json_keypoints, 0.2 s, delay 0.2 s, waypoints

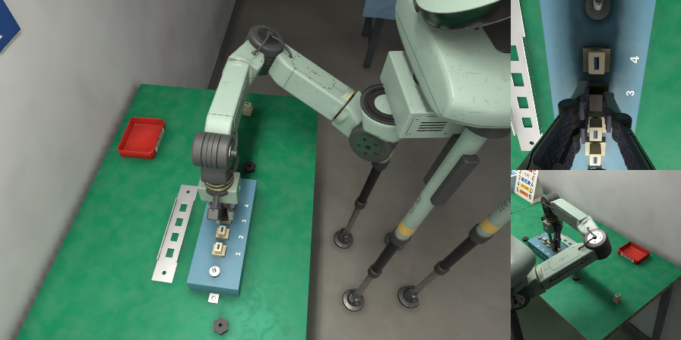R 612 177 88, 0 -1 -100, -99 13 0, 15. Base. Camera 528 599 857, 1 -58 -81, -100 0 -2
{"arm": {"points": [612.5, 177.7, 207.6, 629.5, 174.6, 87.6, 594.8, 179.3, 87.6]}, "base": [0.0, 0.0, 0.000]}

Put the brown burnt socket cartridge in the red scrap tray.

{"arm": {"points": [612.7, 178.0, 222.1, 623.0, 176.6, 102.1, 603.2, 179.3, 102.1]}, "base": [-0.6, 0.2, 0.000]}
